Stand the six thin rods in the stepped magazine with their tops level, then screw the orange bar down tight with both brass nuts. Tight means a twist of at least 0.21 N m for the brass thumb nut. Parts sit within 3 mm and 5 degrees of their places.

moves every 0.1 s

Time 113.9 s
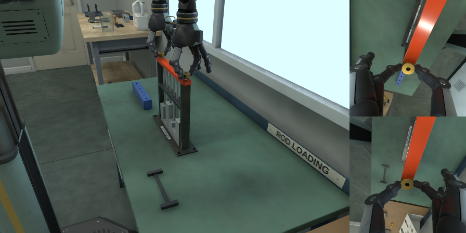C530 R513569435500600499577501564023t500478644i523578645m500518645r477578645e521471368 L490569494500600500419500441023t500522645i523422645m500482646r477413641e443454534

hold
hold
R499501500500497500500t500515494m500477490 L499500500500497500500t500488496m500517494
R498501500500495500500t500505499m500493498 L499500500500495500500t500496499m500505499r500499500e502506503
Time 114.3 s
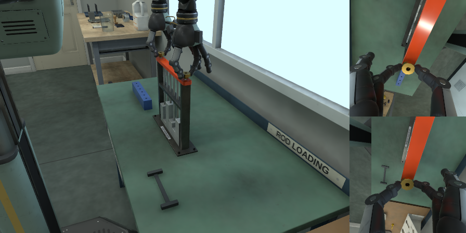C530 R513569435500600500576500564023t500478644i523578645m500519645r477578645e521471367 L490569494500600500420500440023t500523645i523422645m500481646r477413641e443453533

R498501500500494500500t500499500m500500501 L499500500500495500500t500501500m500500501e501509505
R498501501500490500500m500500501 L499500500500491500500m500500499e501513507
R498500501500472500500t500499500m500500499e497493504 L499500500500472500500t500501500m500500499r500500501e500520511
R499499501500452500500t500499500m500500499 L499500500500452500500m500500499r500502501
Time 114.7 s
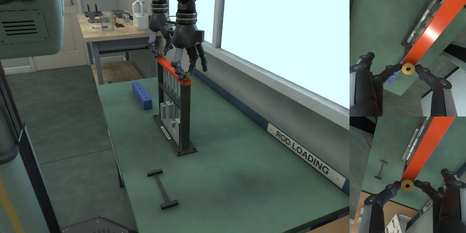C530 R512569436500600499553500585028t500476645i523578645m500521646r477578645e521469368 L490569494499600500442500418028t500525645i523422645m500480646r477412641e442459537

R498499500500443500500t500497500m500502499 L498499501500444500500t500503500m500497500r500501500
R498498499500442500500t500497500e496489503 L499498500500442500500t500504500m500496500
R499499499500441500500 L499499499501441500500m500497500
R499499499500442500500e495488504 L499499499501443500500t500502499
